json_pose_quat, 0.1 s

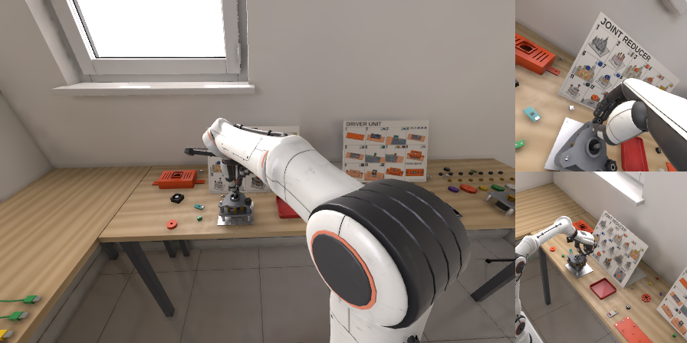R 636 213 118, -1 -1 -100, 98 -20 -1, 16, tips 21 51 176, 34 87 178, 9 89 178, -14 58 86, -30 58 78. Base. Camera 30 153 586, 83 -4 -56, -5 -100 0
{"arm": {"position": [0.636, 0.213, 0.118], "rotation": [0.000, 0.773, 0.634, -0.004], "gripper": 0.016, "thumb": [0.021, 0.051, 0.176], "index": [0.034, 0.087, 0.178], "middle": [0.009, 0.089, 0.178], "ring": [-0.014, 0.058, 0.086], "little": [-0.030, 0.058, 0.078]}, "base": [0.000, 0.000, 0.000]}

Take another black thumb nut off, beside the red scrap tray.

{"arm": {"position": [0.636, 0.212, 0.118], "rotation": [-0.002, 0.690, 0.723, 0.003], "gripper": 0.001, "thumb": [0.023, 0.064, 0.172], "index": [0.033, 0.079, 0.176], "middle": [0.008, 0.083, 0.176], "ring": [-0.014, 0.059, 0.082], "little": [-0.030, 0.058, 0.075]}}
